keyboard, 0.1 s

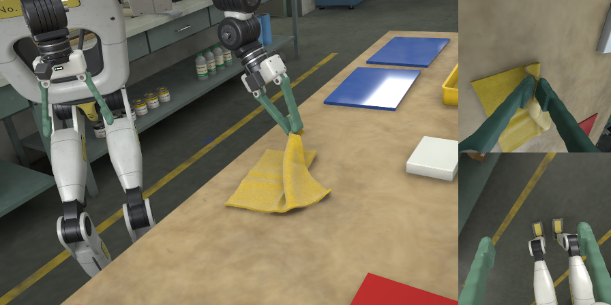R -393 386 952, 0 100 0, -98 0 -18, 124. L 87 457 950, 39 85 -36, 64 -53 -56, 3. Camera 1349, -6 47 88, 99 13 0

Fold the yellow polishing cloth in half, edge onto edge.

L> r9 x3
